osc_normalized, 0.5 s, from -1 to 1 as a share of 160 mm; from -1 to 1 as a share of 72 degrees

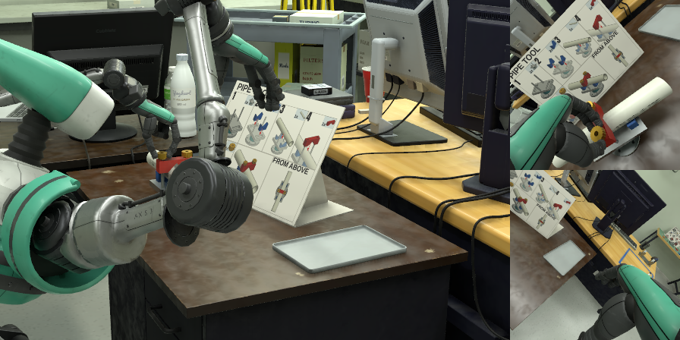R 429 -285 385, 0 0 -100, 100 0 0, 96, tips 15 -12 123, 21 106 124, 4 106 125, -13 107 122, -28 104 102. L 637 265 148, -1 0 -100, -96 26 1, 18, tips 15 -30 124, 24 -63 125, 6 -63 125, -10 -40 59, -21 -40 53. Base. Camera -452 -1378 700, 62 73 -29, 77 -64 0

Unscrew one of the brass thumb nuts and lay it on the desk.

[0.000, 0.000, 0.000, 0.000, 0.000, 0.000, -1.00, 0.000, 0.000, 0.000, 0.000, 0.000, 0.000, 0.000, 0.000, 0.000, 0.000, 0.000, 0.000, 0.000, 0.000, 0.000, 0.006, 0.001, -0.002, 0.002, -0.005, 0.828, 0.95, -0.001, -0.007, -0.003, 0.003, 0.007, -0.004, 0.000, 0.006, -0.002, -0.003, -0.005, -0.009, -0.002, -0.004, -0.008, 0.000, 0.000, 0.000]
